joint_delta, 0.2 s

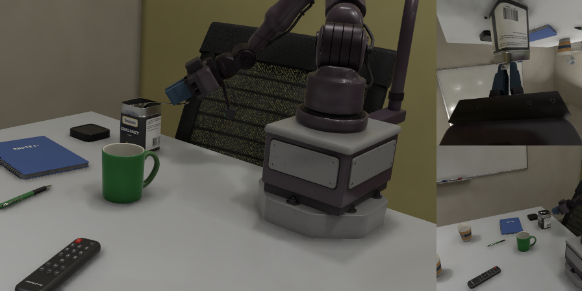R joints 63 56 44 120 -89 -20 8, 424 -40 136, 64 54 -54, -68 73 -6, 7. Camera -518 1010 479, 58 -76 -31, -78 -62 7

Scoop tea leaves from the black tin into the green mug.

R500500500500500500500493
